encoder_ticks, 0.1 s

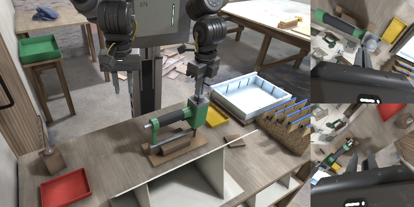R joints 128 24 -125 93 -71 34 -12, 558 -247 327, 0 0 -100, -25 -97 0, 28. L joints 116 -4 -115 75 -70 32 11, 563 13 268, 0 -1 -100, -38 93 0, 3. Torso joints 755. Base. Camera 1093 -322 687, -75 25 -61, 31 95 1
3507,2326,624,3101,1240,2431,1909,28,3365,2006,739,2902,1247,2410,2171,3,755,0,0,2048

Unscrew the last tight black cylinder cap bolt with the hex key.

3506,2326,624,3101,1241,2430,1909,28,3359,2004,748,2896,1232,2401,2505,0,756,0,0,2048
